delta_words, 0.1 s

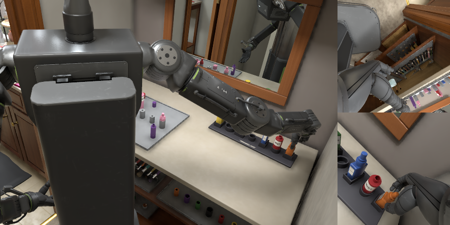R 575 717 893, 0 100 0, 53 0 85, 30, tips 13 18 104, 20 61 105, 5 60 105, -8 34 55, -18 33 50. L -328 806 702, 52 -22 82, -22 -97 -12, 81, tips 13 10 103, 18 -89 104, 3 -90 105, -11 -90 102, -24 -88 86. Base. Camera 1621, 4 56 83, 100 -8 0

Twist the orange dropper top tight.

R right 0 tipaway 0 close 10t500505500i500494500m501495500l500500500 L right 0i500500500 B500500500
